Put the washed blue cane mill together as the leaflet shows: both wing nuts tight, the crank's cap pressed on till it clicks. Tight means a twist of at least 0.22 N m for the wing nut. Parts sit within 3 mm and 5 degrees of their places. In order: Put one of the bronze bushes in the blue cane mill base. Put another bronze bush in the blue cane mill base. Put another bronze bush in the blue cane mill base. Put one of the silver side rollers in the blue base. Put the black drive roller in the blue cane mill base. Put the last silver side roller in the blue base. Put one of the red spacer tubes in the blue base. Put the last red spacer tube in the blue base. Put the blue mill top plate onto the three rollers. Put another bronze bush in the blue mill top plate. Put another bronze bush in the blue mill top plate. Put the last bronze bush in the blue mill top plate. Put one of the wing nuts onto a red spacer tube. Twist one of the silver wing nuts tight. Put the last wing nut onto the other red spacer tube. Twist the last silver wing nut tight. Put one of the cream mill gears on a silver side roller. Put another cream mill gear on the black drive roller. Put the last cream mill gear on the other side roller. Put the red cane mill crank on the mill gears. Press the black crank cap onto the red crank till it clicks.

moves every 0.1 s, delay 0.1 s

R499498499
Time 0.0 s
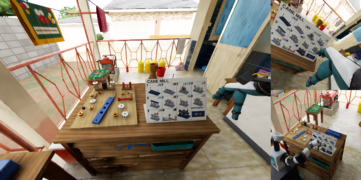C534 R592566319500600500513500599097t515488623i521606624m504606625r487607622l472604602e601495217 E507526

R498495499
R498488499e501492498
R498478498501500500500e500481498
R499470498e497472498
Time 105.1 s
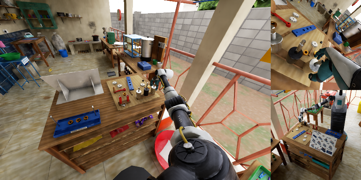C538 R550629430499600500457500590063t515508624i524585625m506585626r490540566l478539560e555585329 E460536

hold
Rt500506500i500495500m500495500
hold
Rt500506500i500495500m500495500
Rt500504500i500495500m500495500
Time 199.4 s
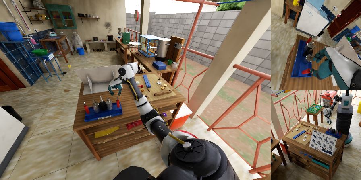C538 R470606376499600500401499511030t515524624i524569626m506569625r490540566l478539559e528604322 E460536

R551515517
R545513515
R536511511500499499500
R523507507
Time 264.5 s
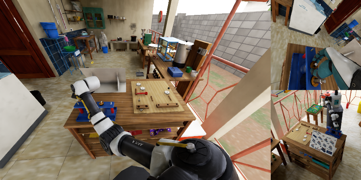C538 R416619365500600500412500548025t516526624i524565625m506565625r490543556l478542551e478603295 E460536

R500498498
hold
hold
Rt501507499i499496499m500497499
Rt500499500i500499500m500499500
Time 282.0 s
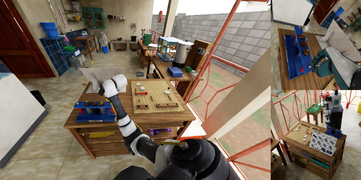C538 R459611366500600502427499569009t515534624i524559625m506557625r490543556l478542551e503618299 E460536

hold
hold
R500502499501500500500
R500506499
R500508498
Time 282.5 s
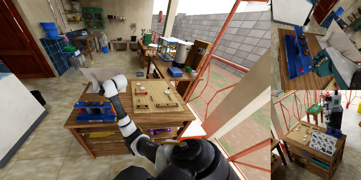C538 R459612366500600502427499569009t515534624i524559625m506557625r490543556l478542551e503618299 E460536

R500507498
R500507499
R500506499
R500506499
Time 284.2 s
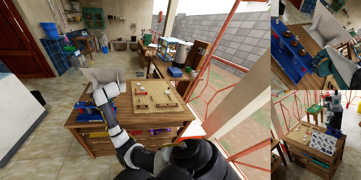C538 R459618367499600502473498596009t514534624i524558625m506556625r490543556l478542551e493620287 E460536

R499499499501518500500t501500500i500499500m499500500
Rt501498500i500502500m500502500
Rt501496500i500505500m500504500
Rt501490500i500512500m500513500r500499502l500499501
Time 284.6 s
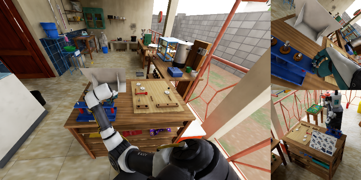C538 R459618367500600503502497600011t514532624i524559625m505557625r490543556l478542551e488618284 E460536

Rt501483500i500515500m500517500r500496504l500499504
R500498498t501488500r500499505l500499503
Rt500495500i500506500m501507500r500499503l501499505
Rr500501505l501499504
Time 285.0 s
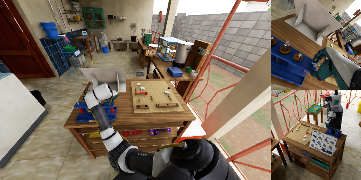C538 R459618366500600503502497600041t515518624i524573625m506573625r490541559l478540554e488618284 E460536

Rl500500503
Rl500500502
Rr500500502
hold
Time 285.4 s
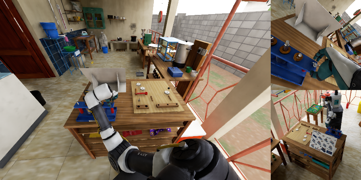C538 R459618366500600503502497600042t515518624i524575625m506575625r490541565l478540559e488618284 E460536

Rr500499501l501499501
Rr500499501
R499498500500501500500
R494497506498503500500
R488495513497505500500
R487495517498507500500
R492497518500508500500
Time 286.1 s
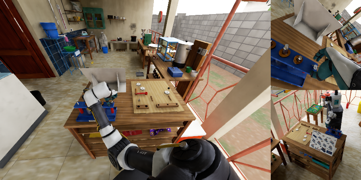C538 R457618369500600501506499600042t515518624i524575625m506575625r490540566l479539560e486615287 E460536

R500498517500509500500
R507497517501509500500t502503500
R513498513501509500500
R518498508501508500500t501505500
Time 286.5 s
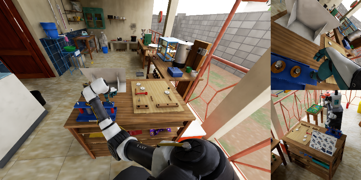C538 R456618376500600500517500598046t514515624i524575625m506575625r490540566l479539560e486611294 E460536

R521498500500508500500t500506499
R521498493500508500500t499506499
R517498486500509500500t498505499
R513499481500509500500t496503500
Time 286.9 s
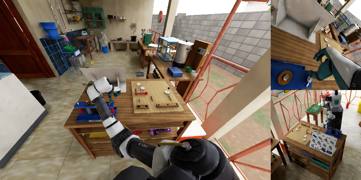C538 R463617377500600500529500596042t519519624i524575625m506575625r490540566l479539560e489612295 E460536

R504499478500508500500t495500500
R497500479500508499500t494497501
R488499482500508499500t495495501
R483499488500508500500t497493501
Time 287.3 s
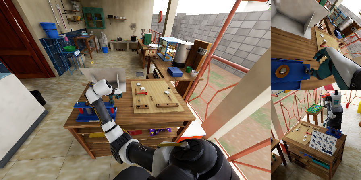C538 R465617370500600501540500592036t515525623i524575625m506575625r490540566l479539560e488614290 E460536

R481499496500508500500t499493501
R483499504500508500500t501493500
R487499510500508500500t503494500
R493498515500508500500t505496500
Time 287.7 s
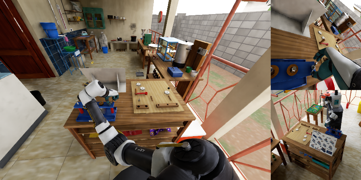C538 R459618369500600500550500586042t510519624i524575625m506575625r490540566l479539560e482611289 E460536

R501498517500509500500
R508498516500508500500t506502500
R514498511500505501500t505504500
R518498507t505506500
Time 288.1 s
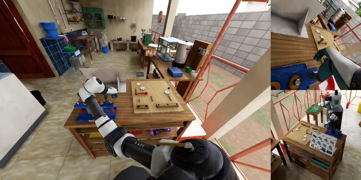C538 R459618375501600500560500580049t513512624i524575625m506575625r490540566l479539560e482607296 E460536

R519498499501501500500t503507500
R518498492t501509500
R514498485t498509500
R509499481t496507500
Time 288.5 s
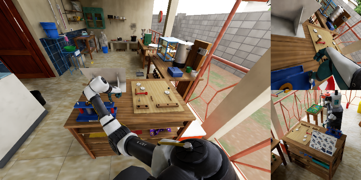C538 R466618376500600500562500579045t520515625i524575625m506575625r490540566l479539560e486609297 E460536

R501499479t494505499
R494499480t492502499
R486500484t492498500
R481500489t494494500
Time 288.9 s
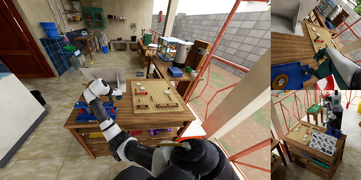C538 R467617369500600501562499579034t518526623i524575625m506575625r490540566l479539560e486612291 E460536

R479500497t497491501
R480499505t500491501
R485499512t502492501
R492498516t504494501
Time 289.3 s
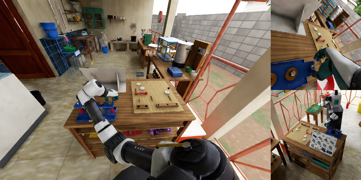C538 R460618369500600500562500579040t510521624i524575625m506575625r490540566l479539560e482609291 E460536

R501498518t506497501
R508498517
R514498512t506503500
R518498505t505506500
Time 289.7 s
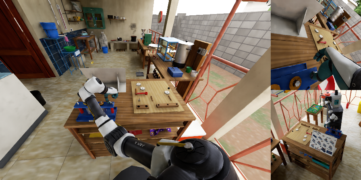C538 R459618375500600500561500579049t513512625i524575625m506575625r490540566l479539560e483607296 E460536

R519499497t503508499
R518498490t501509499
R513499484t498508499
R507498480t496507499
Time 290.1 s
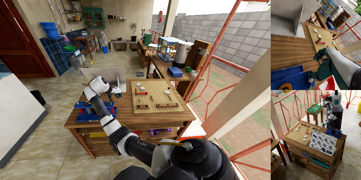C538 R466618376500600500561500579045t520516624i524575625m506575625r490540566l479539560e487610296 E460536

R499499479t494505500
R492499480t492500500
R485500484t491497500
R482500489t492492501
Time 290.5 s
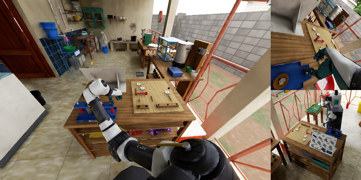C538 R466617369500600501562499579033t519527623i524575625m506575625r490540566l479539560e485612291 E460536

R486500494t496490501
Rt500490501
Rt502492501
Rt503494501
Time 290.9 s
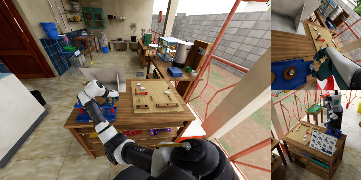C538 R462618367500600500561499579040t510520624i524575625m506575625r490540566l479539560e483611289 E460536

Rt504496501
Rt505498500
R496498501t505499500
R490498506t505500500
